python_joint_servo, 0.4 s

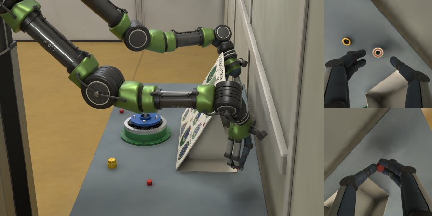R joints 3 40 55 36 -76 116, 735 -196 92, 0 0 -100, -53 -85 0, 5, tips 0 -10 145, 12 11 146, -12 15 147. L joints 24 38 53 39 -79 104, 680 418 58, 0 0 -100, 67 -74 0, 51, tips 0 35 145, 12 -34 146, -12 -33 147. Torso joints 668. Base. Camera 748 -1570 852, -16 91 -39, 99 16 -2
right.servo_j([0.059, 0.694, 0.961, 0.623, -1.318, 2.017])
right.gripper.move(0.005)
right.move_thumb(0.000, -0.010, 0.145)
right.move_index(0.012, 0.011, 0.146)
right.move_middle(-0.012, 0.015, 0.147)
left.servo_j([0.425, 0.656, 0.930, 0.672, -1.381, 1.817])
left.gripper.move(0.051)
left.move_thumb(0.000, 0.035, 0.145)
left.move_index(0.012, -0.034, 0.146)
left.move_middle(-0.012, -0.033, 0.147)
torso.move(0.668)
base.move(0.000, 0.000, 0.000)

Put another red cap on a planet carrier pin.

right.servo_j([0.078, 0.493, 1.363, 0.609, -1.497, 2.122])
right.gripper.move(0.000)
right.move_thumb(0.000, 0.001, 0.140)
right.move_index(0.012, 0.003, 0.143)
right.move_middle(-0.012, 0.003, 0.143)
left.gripper.move(0.052)
left.move_thumb(0.000, 0.034, 0.145)
left.move_middle(-0.012, -0.034, 0.147)
